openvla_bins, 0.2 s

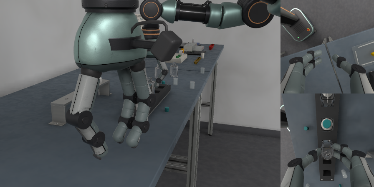R 32 -34 979, 0 96 28, -96 -8 25, 27, tips 0 -22 145, 12 22 146, -12 22 146. L -32 54 355, 0 96 28, -64 21 -74, 26, tips 0 22 146, 12 -21 146, -12 -21 147. Base. Camera 1164, 0 -96 -28

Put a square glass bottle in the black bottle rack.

128 132 129 128 128 128 25 128 128 128 128 128 128 128 128 128 128 128 128 128 128 128 53 128 128 128 128 128 128 128 128 128 128 128 128
